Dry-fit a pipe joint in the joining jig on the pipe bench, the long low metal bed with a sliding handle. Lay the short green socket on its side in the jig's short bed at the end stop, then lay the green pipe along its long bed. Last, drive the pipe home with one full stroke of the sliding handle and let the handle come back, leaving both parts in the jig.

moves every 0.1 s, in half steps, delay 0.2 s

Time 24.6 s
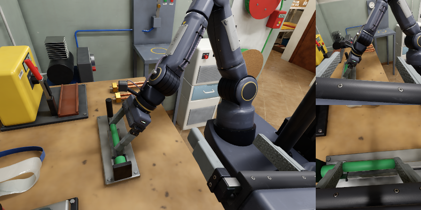C536 R476608349439576478466500594100e545513411 L533550297477511597595523520110e614512263

R502522502
R502514502
R502510502500500502514
R502504502500500502507
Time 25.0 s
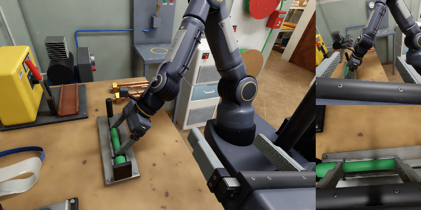C536 R477614349439576478466500594100e542515410 L533550297477511597595523520110e614512263

hold
hold
hold
hold
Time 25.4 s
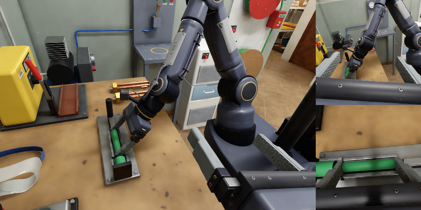C536 R477615349438575478466500594105e540515409 L533550297477511597595523520110e614512263

hold
hold
R502476502
R501450506
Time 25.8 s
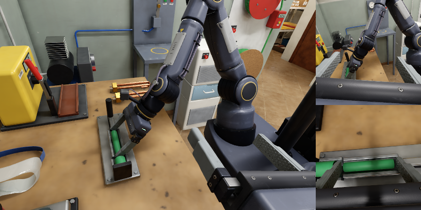C536 R477615349438575478466500594107e540515409 L533550297477511597595523520110e614512263

R500424520498506502500
R500412540498512504460
R501424568498514504460
R500450593498514504460
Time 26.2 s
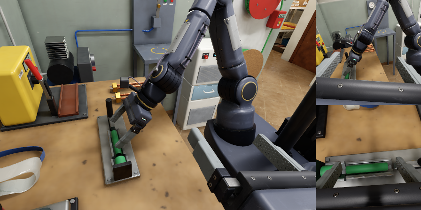C536 R476604351437575479469500595107e547512412 L533550297478511597595523520110e614512263

R500474607499514506460
R499486605499514506466
R501494582500510504500
R500498558500508502500
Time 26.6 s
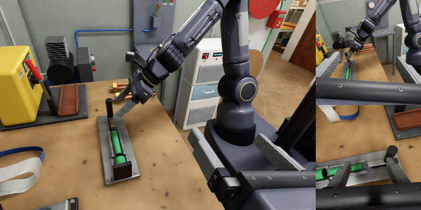C536 R476595370432572485479500598067e563508421 L533550297478511597595523520110e614512263

R501500532
hold
R502498502
hold
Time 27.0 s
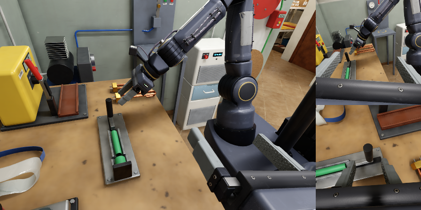C536 R476594380430571488483500599050e570507424 L533550297477511597595523520110e614512263

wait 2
R484516498
R465534496
R455546493
R455544493
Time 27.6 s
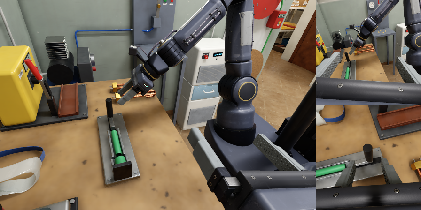C536 R475595380430571488483500599050e568507423 L533550297477511597595523520110e614512263

R463536494
R472528497
R486514500
hold
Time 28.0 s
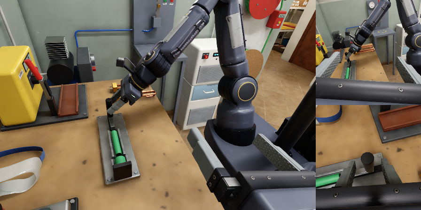C536 R466605379431571488483500599050e554511420 L533550297477511597595523520110e614512263

hold
R502498500500500500461
hold
hold
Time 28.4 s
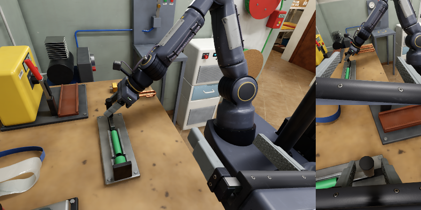C536 R464607379431571488483500599050e551512419 L533550297477511597595523520110e614512263

hold
hold
hold
hold
hold
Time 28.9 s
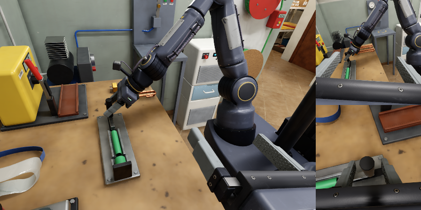C536 R464607378431571488483500599050e551512419 L533550297477511597595523520110e614512263

hold
hold
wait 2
R506498485
R513498468
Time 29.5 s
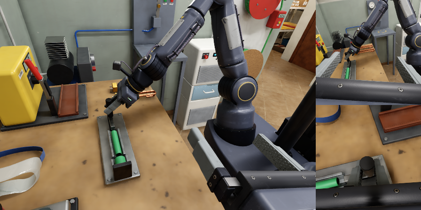C536 R464607378431571488483500599022e551512419 L533550297477511597595523520110e614512263

R517498456
R519498454
R517498456
R516498460
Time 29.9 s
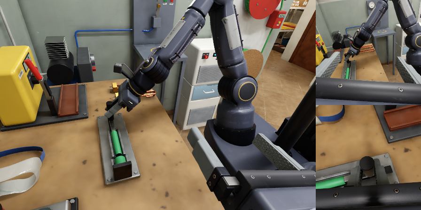C536 R466607373430571489484500599022e550512418 L533550297477511597595523520110e614512263

R514498464
R513498468
R510498479
hold
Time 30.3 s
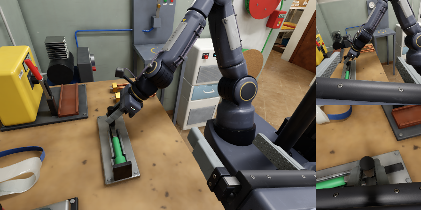C536 R468607366430571489485500599021e548512415 L533550297477511597595523520110e614512263

hold
R508498485
R507498487
R500498504
R494498523
R488498541
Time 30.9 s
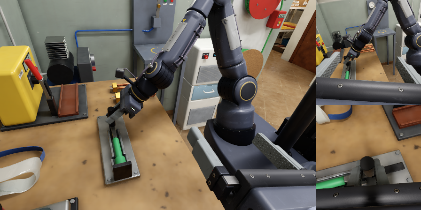C536 R468607366430571490485500599021e548512415 L533550297477511597595523520110e614512263

R485498546
R487498544
R488498540 L502498500
R494498523
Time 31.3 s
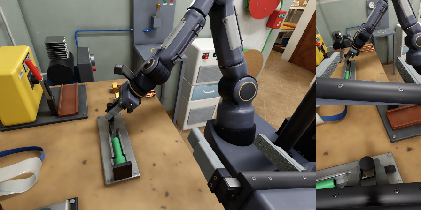C536 R466607373431571489484500599022e550512417 L533550297477511597595523520110e614512263

hold
R502498500
hold
R502498500500500502523
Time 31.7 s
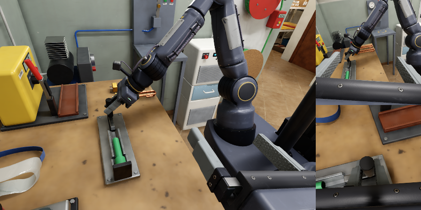C536 R464607378431571488484500599021e551512419 L533550297477511597595523520110e614512263

hold
L502500502
hold
R502498502
hold
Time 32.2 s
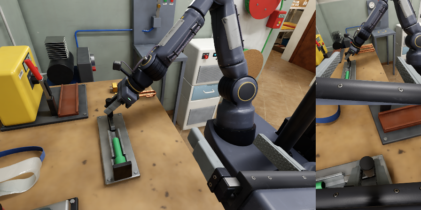C536 R464607378430571489484500599024e551512419 L533550297477511597595523520110e614512263

R504496502500500500516
R517482504
R533462506500500500521
R551436509
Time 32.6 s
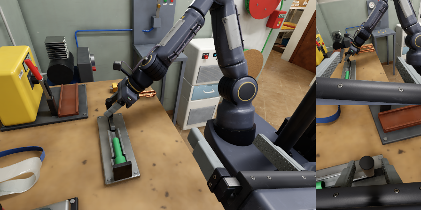C536 R464607378430571488484500599059e551512419 L533550297477511597595523520110e614512263

R559420510
R555412510
R547412509
R537426504
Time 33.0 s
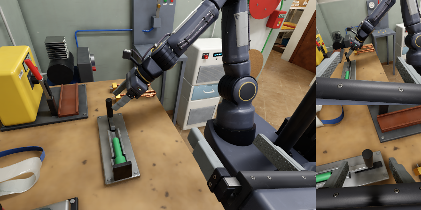C536 R473595380430571489484500599080e566508423 L533550297478511597595523520110e614512263

R526446503
R514472502
hold
hold
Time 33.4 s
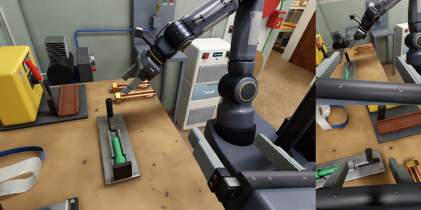C536 R481580381430571488483500599080e582507427 L533550297478511597595523520110e614512263

hold
hold
hold
hold
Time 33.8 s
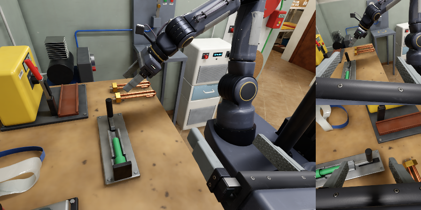C536 R481579381430571488484500599080e583507427 L533550297477511597595523520110e614512263

hold
hold
hold
hold
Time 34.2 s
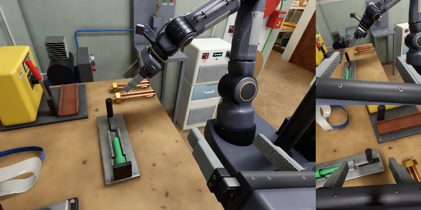C536 R481579381430571488484500599080e583507427 L533550297477511597595523520110e614512263

done
